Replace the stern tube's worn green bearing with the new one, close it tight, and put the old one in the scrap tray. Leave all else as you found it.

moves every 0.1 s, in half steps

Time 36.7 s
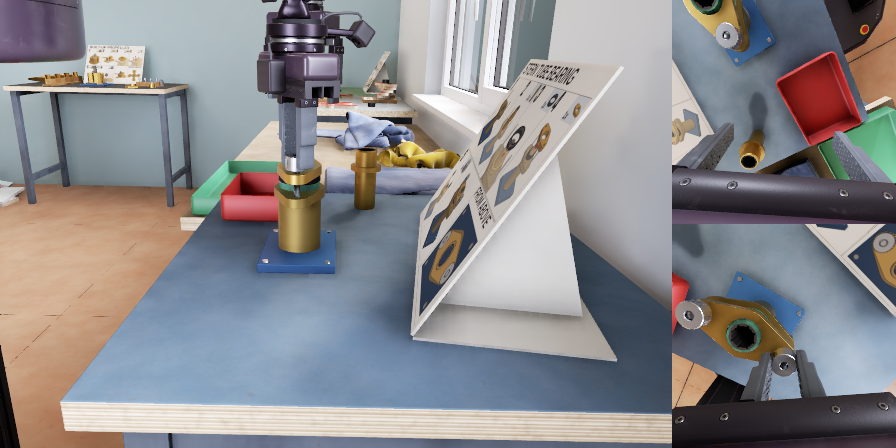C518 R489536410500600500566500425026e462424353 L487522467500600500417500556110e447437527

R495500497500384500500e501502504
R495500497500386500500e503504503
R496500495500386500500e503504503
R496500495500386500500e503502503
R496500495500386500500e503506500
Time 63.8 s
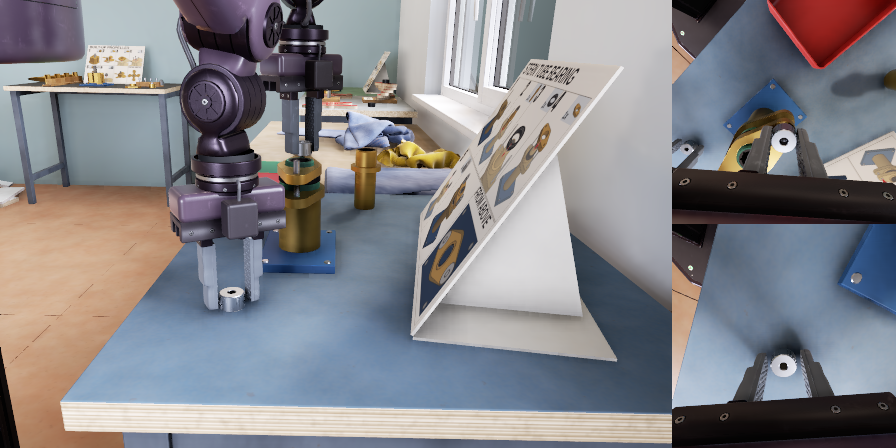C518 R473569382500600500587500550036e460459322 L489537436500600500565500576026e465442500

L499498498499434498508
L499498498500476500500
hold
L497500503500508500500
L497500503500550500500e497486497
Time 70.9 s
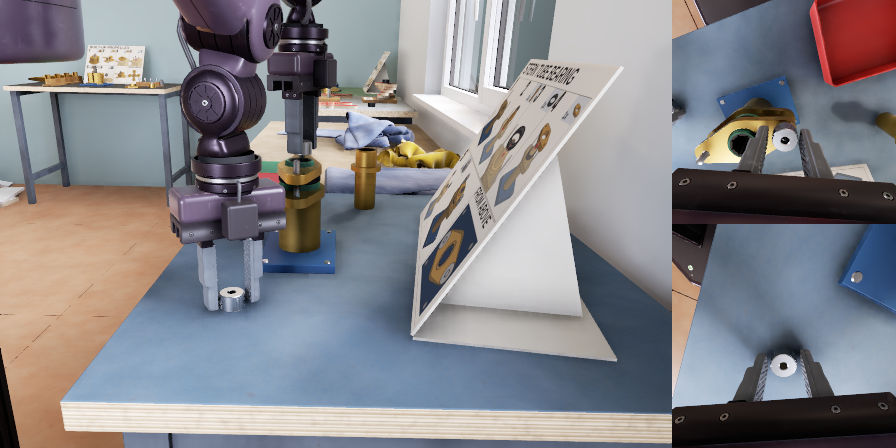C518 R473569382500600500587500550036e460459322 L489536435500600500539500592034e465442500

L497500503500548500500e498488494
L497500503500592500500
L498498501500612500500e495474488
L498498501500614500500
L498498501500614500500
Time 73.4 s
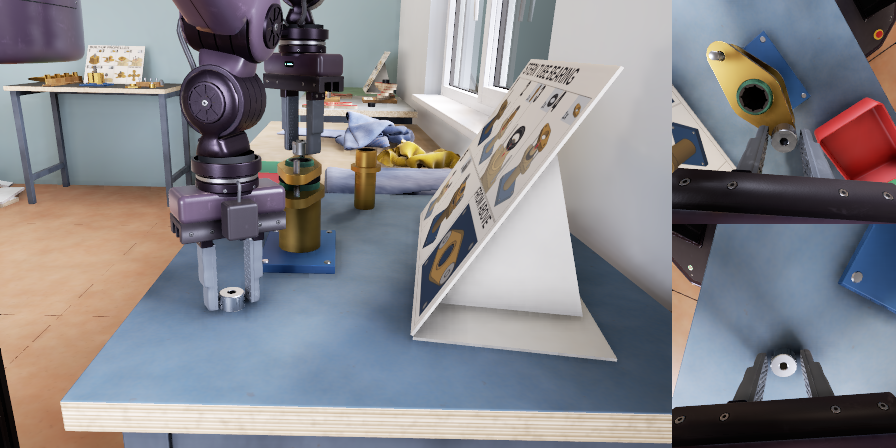C518 R473569382500600500587500550036e460459322 L489537435500600500426500567034e459423490

L497498500500522500500
hold
hold
hold
L500498500499492498500
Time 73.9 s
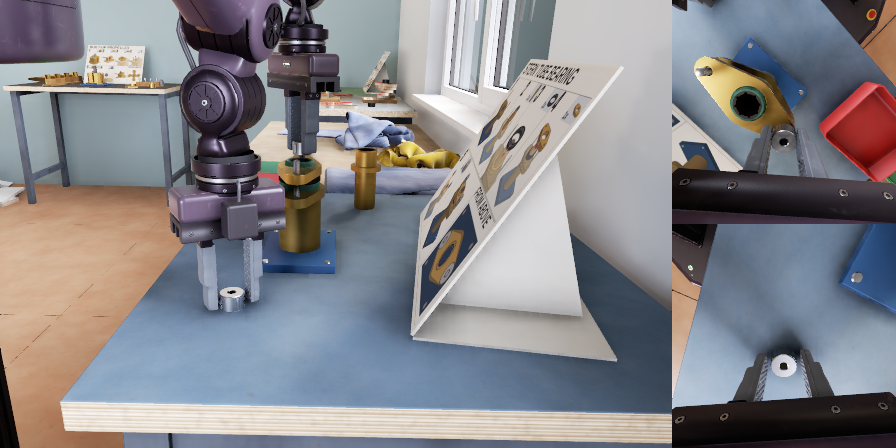C518 R473569382500600500587500550036e460459322 L489537435500600500440500580026e458422489

L500498500499452498500
L500498500500408500500
L498498501500388500500
L498498501499386498500
L498498501500386500500
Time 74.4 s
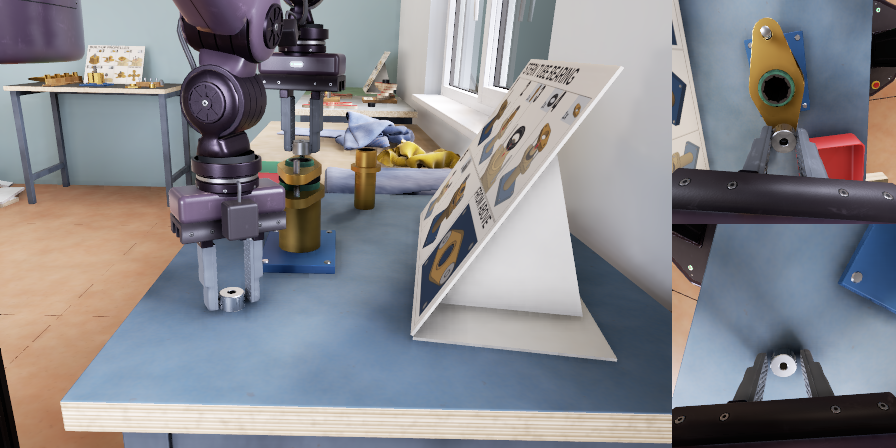C518 R473569382500600500587500550036e460459322 L489537435500600500401500513026e461429494

L498498501500386500500
L498498501500386500500e509526511
L497498500500386500500
L497498500500386500500
L497498500500386500500
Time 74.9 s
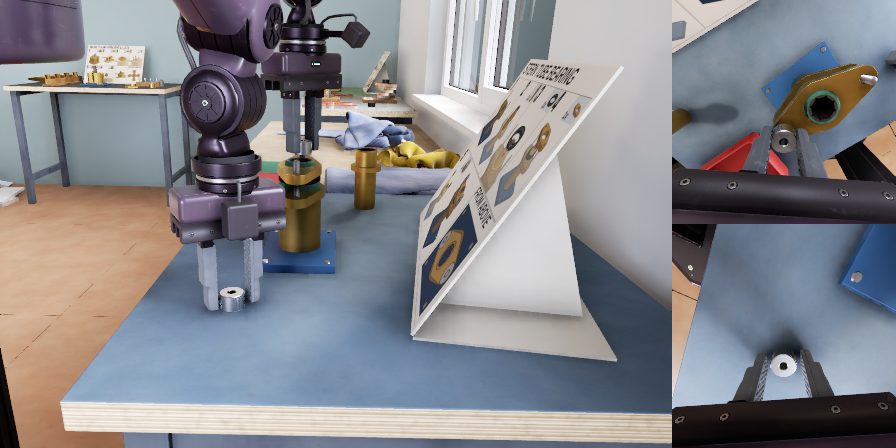C518 R473569382500600500587500550036e460459322 L489537435500600500442500418026e463436498

L497498500500386500500e506524508
L497496500500386500500
L497496500500386500500e504514502
L497496500500386500500e502502499
L497496500500386500500e502502499
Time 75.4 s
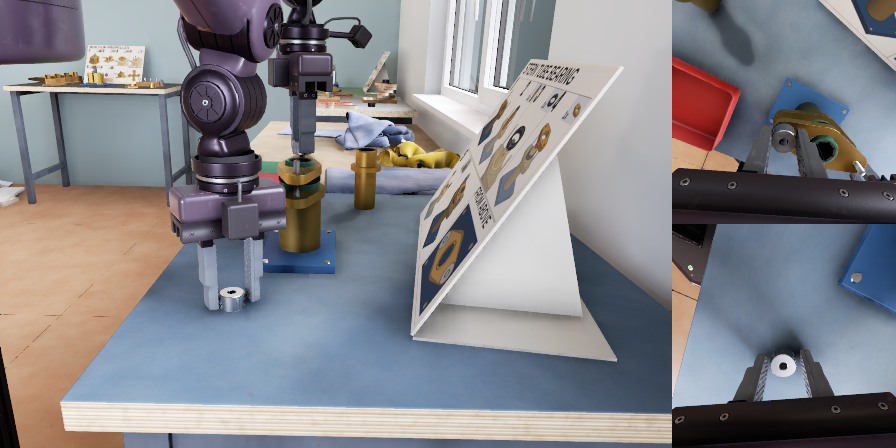C518 R473569382500600500587500550036e460459322 L489536436500600500546500411026e464441500

L497496500500386500500e500498497
L496494498500386500500
L496494498500386500500e500498497
L496494498500386500500e500494497
L497494497500386500500e500496497
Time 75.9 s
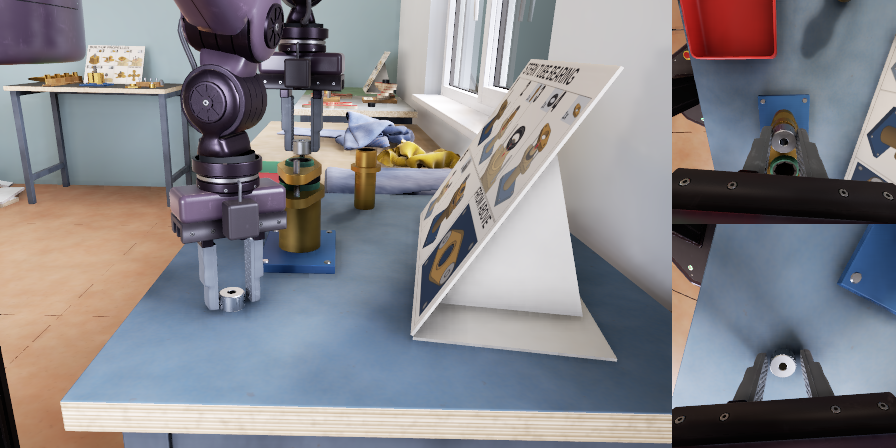C518 R473569382499600500587500550036e460459322 L489536436500600500599500489026e464441500

L499494498500386500500e500496497
L499494498499386498500e502504499
L499496498499386498500e500500500
L497498500498394501500
L497498500498434501500
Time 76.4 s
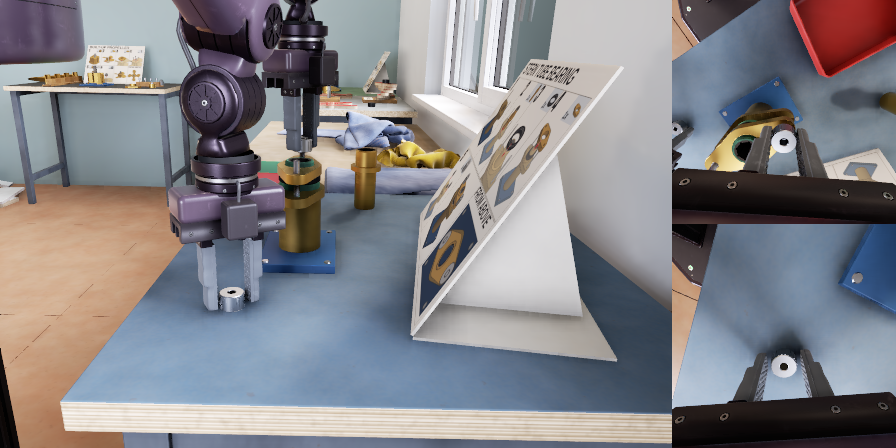C518 R473569382500600500587500550036e460459322 L489536435500600500557500582026e464441500

hold
L497498500499496498500
hold
L498498501500500500500
hold
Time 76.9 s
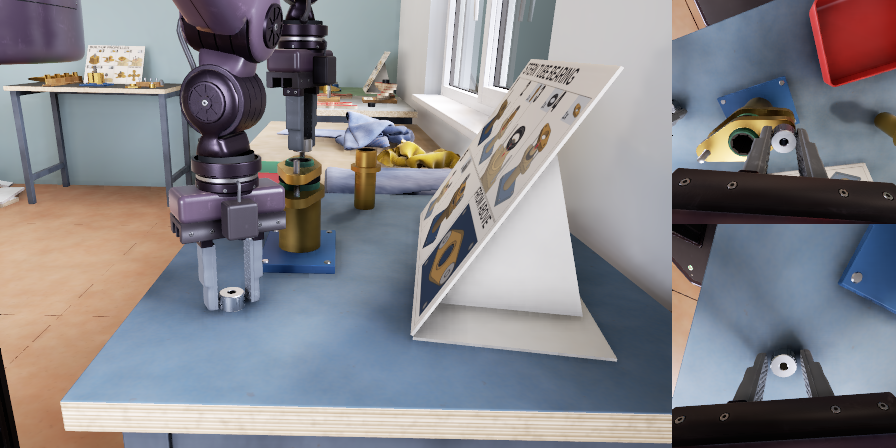C518 R473569382500600500587500550036e460459322 L489536435500600500539500592026e464442501

R497496500
R498488501 L497490500
R498474501 L498478501e496482495
R498454501 L501466502500502500500e491466495
R497438503499500498540 L506462508500506500500e486460496
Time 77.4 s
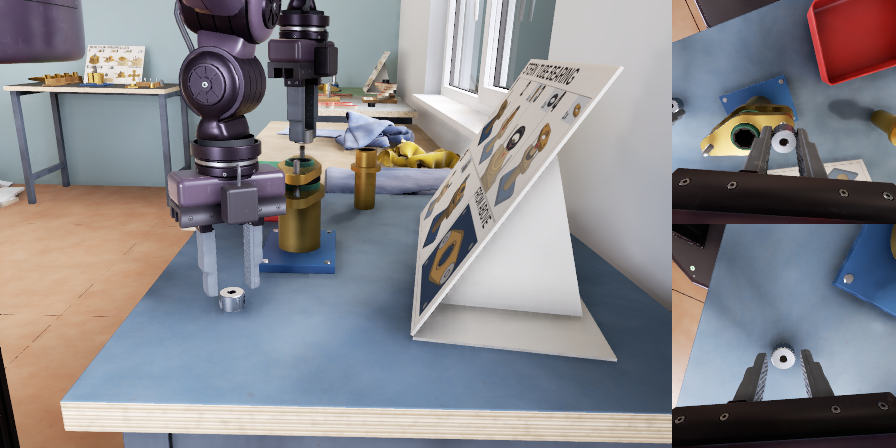C518 R474564382500600500587500550036e458456320 L490531435500600500540500592026e463438501

R499420508499506498500 L525472524500512500500e487472503
R504406517500510500500 L546488540500518500500e492488509
R510404528498514501500 L561514551500520500500e501506507
R513410538498516501500 L566536554500520500500e507518502
R518418553500518500500e510442544 L563552554500518497500e512528498
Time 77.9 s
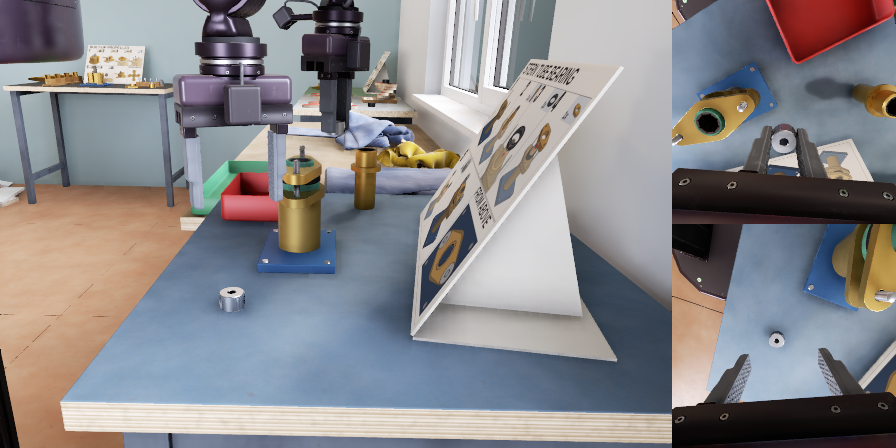C518 R476540387500600500591500541076e457444322 L503532446499600500554501584026e462436502

R521428563500520500500e517442558 L558560548500516497500e513532494
R527444576500522500500e523450575 L550570544500516500500e518538488
R529462585501524502500e527462586 L546576540500514500500e518548485
R532480588500526500500e530482589 L539580535500514497500e519564489
R532498588500526500500 L530584527500514497500e518568488
